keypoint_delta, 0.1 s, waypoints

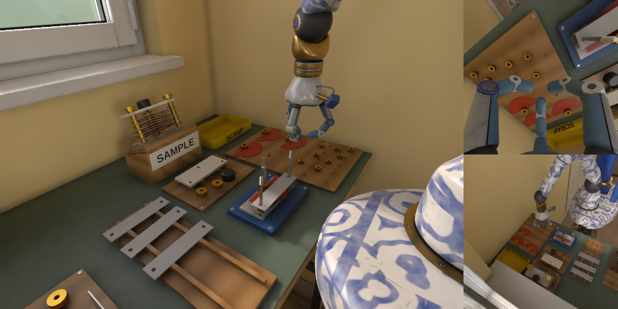R 157 284 573, 0 100 -2, -98 0 18, 25, tips 0 -21 132, 17 10 132, -17 10 132. Base. Camera 365, -2 49 87, 100 5 0

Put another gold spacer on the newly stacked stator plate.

R503522508497500504506500504t500502499i499498499m501499499 B500500500
